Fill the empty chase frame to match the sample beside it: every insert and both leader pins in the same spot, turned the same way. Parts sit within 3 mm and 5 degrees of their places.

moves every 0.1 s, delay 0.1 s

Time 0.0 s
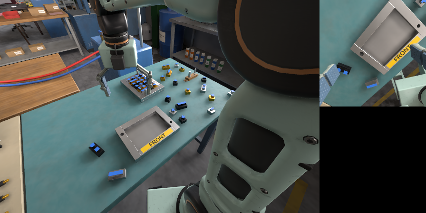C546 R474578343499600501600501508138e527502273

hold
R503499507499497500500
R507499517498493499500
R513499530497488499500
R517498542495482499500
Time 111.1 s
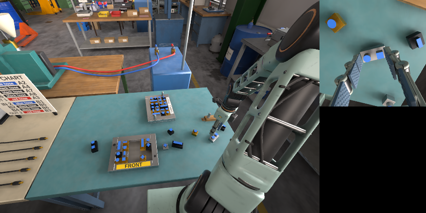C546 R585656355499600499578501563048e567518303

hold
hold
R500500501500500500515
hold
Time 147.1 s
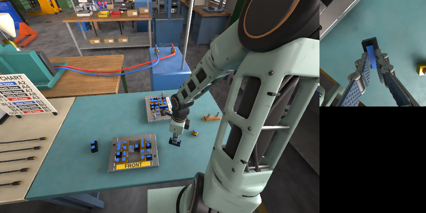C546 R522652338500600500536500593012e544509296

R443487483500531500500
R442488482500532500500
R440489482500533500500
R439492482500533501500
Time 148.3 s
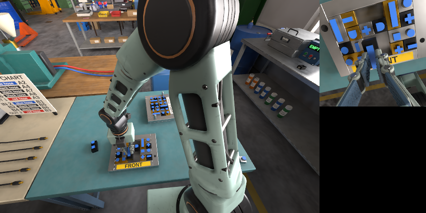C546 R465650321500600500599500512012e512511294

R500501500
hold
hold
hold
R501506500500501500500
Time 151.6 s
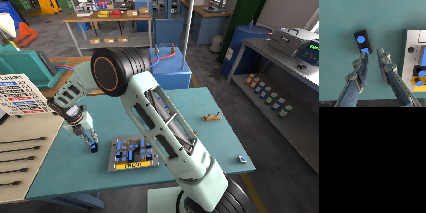C546 R412652336501600500593499537021e483537311

R493511502
R499508501
hold
hold
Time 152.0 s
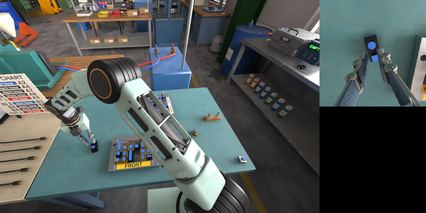C546 R408656337501600500592500539021e479542312

hold
hold
R503509495500500500509e501502503
R505517490
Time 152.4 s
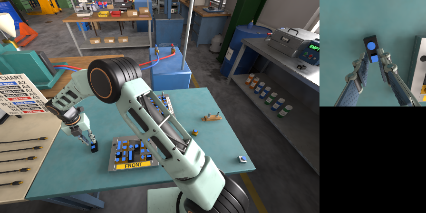C546 R408656337500600500592500539021e479542312

R505518492
R501514496
R501508499
hold
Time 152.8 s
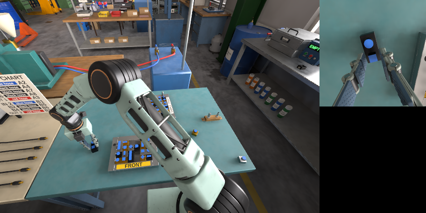C546 R409663334500600500592500539030e478543313

R500500500
hold
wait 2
R500500500500500500477
hold
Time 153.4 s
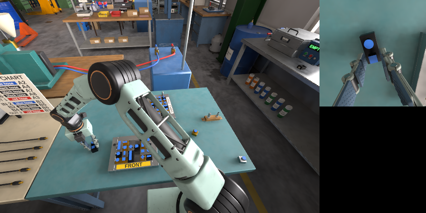C546 R409664334500600500592500539030e478544313

hold
hold
hold
hold
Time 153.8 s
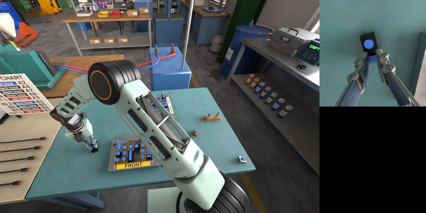C546 R409664334500600500592500539016e478544313

R500490500
R500472500
R500467500
R500480500
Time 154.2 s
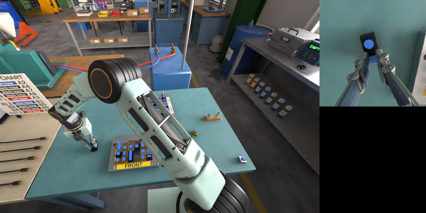C546 R410659334500600500592500539015e480541312

hold
hold
hold
R515493501500491500500
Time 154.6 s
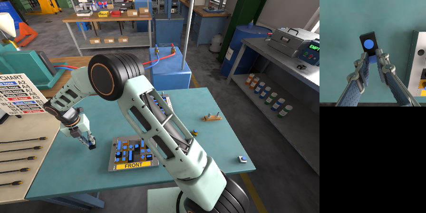C546 R410654334500600500592500539015e481539311

R531488504500481500500
R545484506500473501500
R551484506499468500500
R554486506499466499500
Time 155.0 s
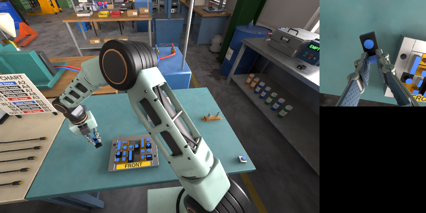C546 R421650336499600501580500560015e490532312

R556489507499465499500
R556491506499466499500e545483504
R557494506500465499500
R554497506500466500500
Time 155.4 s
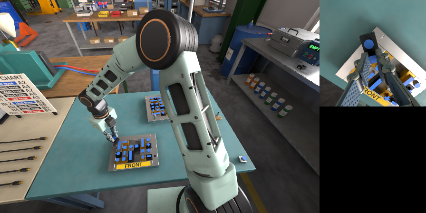C546 R448646339499600500533500594015e515520313

R548500505499470499500
R537504505499477499500
R526508504500483499500
R512509501500491500500
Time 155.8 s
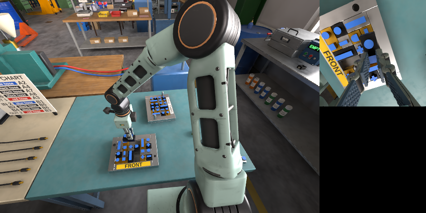C546 R466646341500600500496500600015e525518313

R504509500
R500506500
R500503500
hold
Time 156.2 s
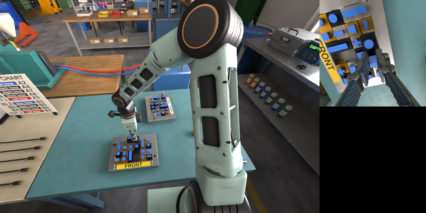C546 R469651341500600500488500599015e526519315

hold
R500499500
hold
R500500500
R500506500
R501512500
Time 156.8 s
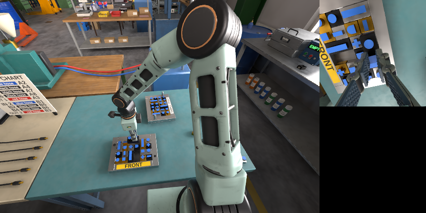C546 R469651341500600500488500599015e526520315

R501514500
R501512500
R500511500
R500510500
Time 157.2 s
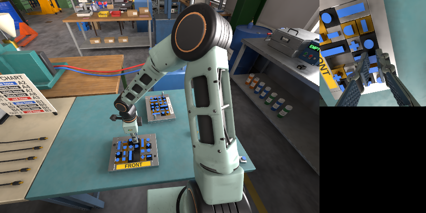C546 R469658341500600500488500599015e524522318

R500508500
R500506500
hold
hold
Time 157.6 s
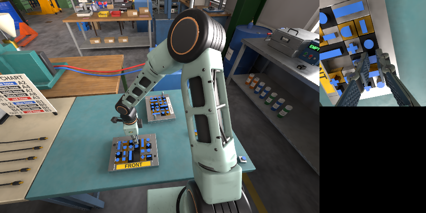C546 R469661341500600500488500599015e522524320

R500502500500500500514
R500502500500500500503
R500499500
R500489500
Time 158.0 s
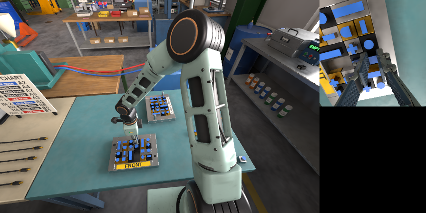C546 R469662341500600500488500599019e522525320

R503480500
R516481498500502500500
R532487495500504500500
R546491493499506500500
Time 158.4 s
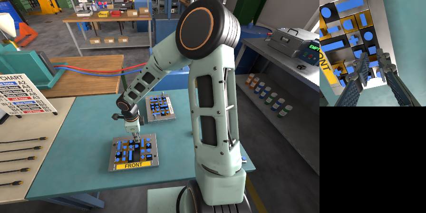C546 R474655341500600501490499600019e526520316

R554493492499507500500
R558494492499507500500
R559495492500507499500
R559496492500507499500e526489473
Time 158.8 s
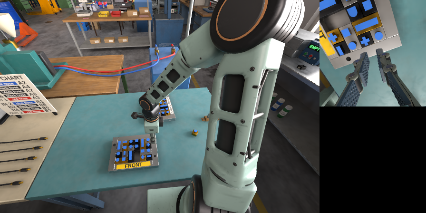C546 R498652338499600500501500600019e537513305

R558497492499506500500e524491474
R559498492499507500500e519492475
R559498491500507499500e516493476
R558498491500507499500e515495478
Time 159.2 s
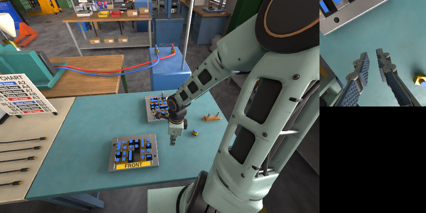C546 R523650334499600500511500599019e548508293

R559498492500507499500e514497480
R559499493499507499500e514499483
R559499493499507499500e515500485
R560500492500507499500
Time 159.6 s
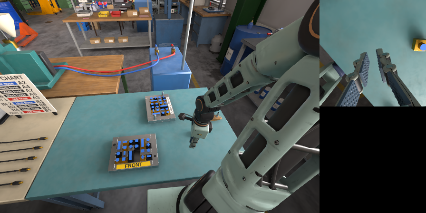C546 R549650331499600500521500598019e555506284

R559500492500507499500
R559501492500507499500
R558501493500507499500
R559502493500507498500
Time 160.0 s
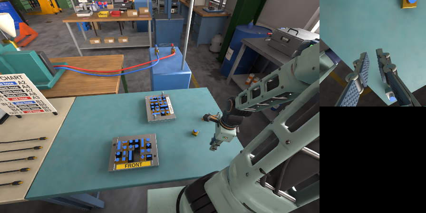C546 R575650327499600500531500595019e564507279

R559503493500507498500
R557504493499507499500
R553505493499506499500
R541507495500504499500
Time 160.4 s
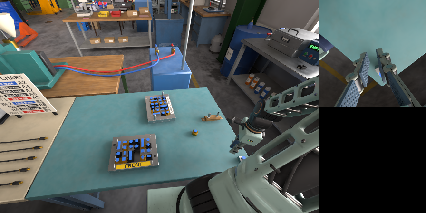C546 R600651324499600500541501591019e575511276

R528508497500503499500
R515509499500502499500
R505509500
R500506500
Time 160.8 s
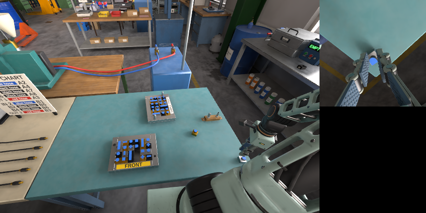C546 R610655322499600500544500590019e582516276

hold
hold
hold
R500500501500500500513
hold
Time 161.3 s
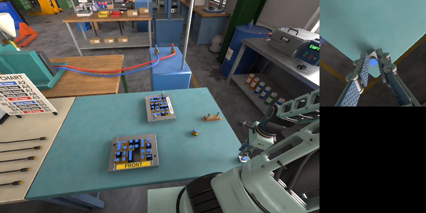C546 R610656322500600500544500590019e583516277

hold
hold
R501501497500495500500
R504502494500485500500
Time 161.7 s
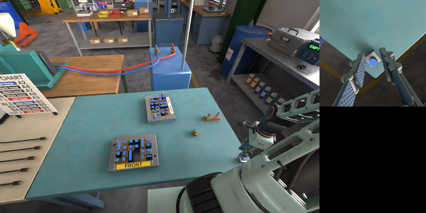C546 R610656323500600500544500590031e583516277

R507502491500477500500e510504487
R508503490500475500500
R507506492500481500500
R505511496500490500500
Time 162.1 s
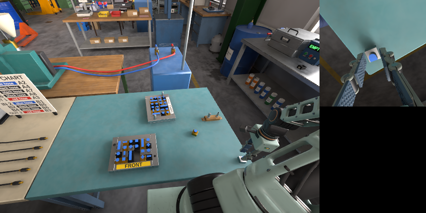C546 R613657319500600500517500599032e586518273

R504514499
R503515500
R501511500
R500505500
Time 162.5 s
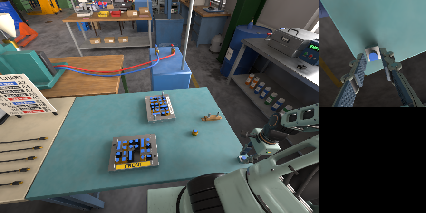C546 R614663318500600500508500600032e591521273

hold
hold
hold
R500500500500500500476
hold
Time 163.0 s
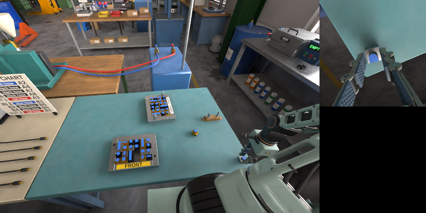C546 R615664318500600500509500600032e592522274

hold
hold
hold
hold
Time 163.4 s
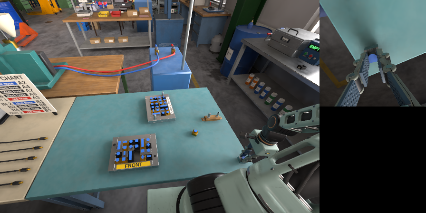C546 R615664318500600500508500600017e592522274

R500490500
R500472500
R500469500
R500482500
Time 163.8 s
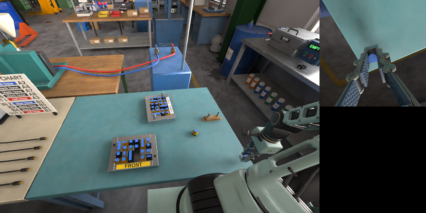C546 R615655318500600500508500600017e587517271

hold
hold
hold
R484497505
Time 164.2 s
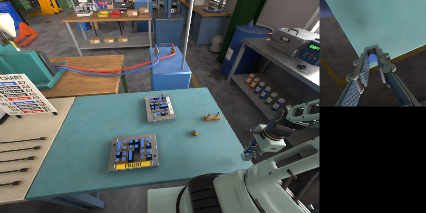C546 R615654318500600500509500600017e586517270

R467495511500499500500
R453494516500498499500
R446493517500497500500
R443493517500497501500
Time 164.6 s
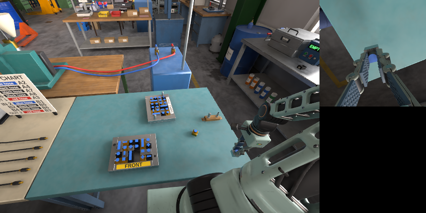C546 R599653323501600500507500600017e580514273

R442493515500498501500
R441494514500498501500
R440494512500497501500
R441495509500497501500
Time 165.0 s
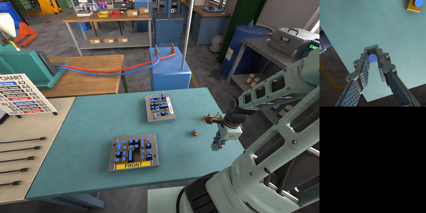C546 R574650330501600500503500600017e567509279

R440495507500498501500
R440495504500498501500
R439495502500497501500e481497506
R440496499500497501500
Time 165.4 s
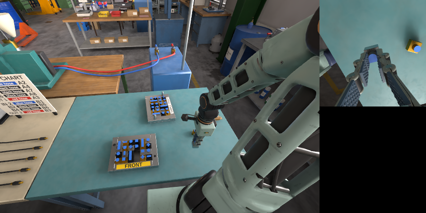C546 R547648332501600500499500600017e556506282

R439496496500498501500
R439497493500498501500
R439497491500498501500
R439498489500497501500
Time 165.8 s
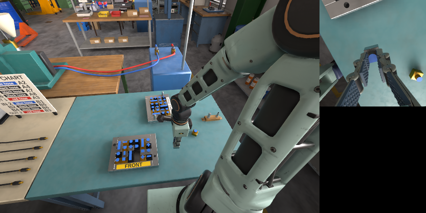C546 R521646330501600500495500600017e547505285

R439498488
R439499486499498502500
R441500485499497501500
R444502485500497501500
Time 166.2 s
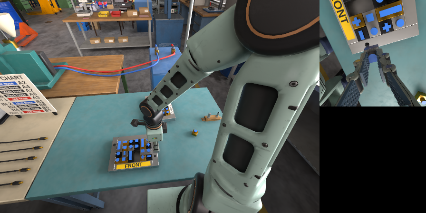C546 R495646324501600500492500600017e538506290

R449503486
R459505488500499501500
R472506491
R485508495500499501500
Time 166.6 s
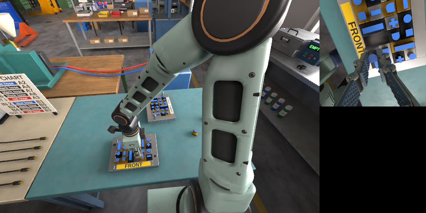C546 R475647318501600500489500599017e528509298

R495508499
R499507501
hold
R500501500
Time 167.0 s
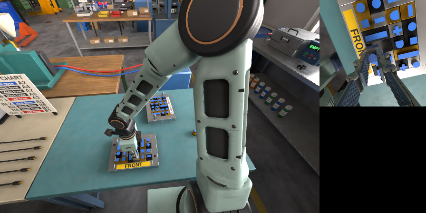C546 R472651317500600500489500599017e524512302

hold
hold
hold
R500507500500500501500
R501514501500501502500
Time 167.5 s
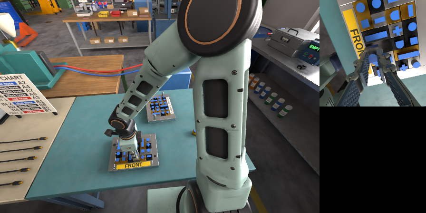C546 R472651317500600500488500599017e524512303

R501515501500501502500e497507512
R500512500e497507510
R500511499e493506507
R500511498
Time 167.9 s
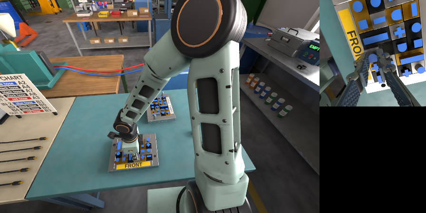C546 R473658318498600500489500599017e522514307

R500509499
R500506499
R500503499
hold
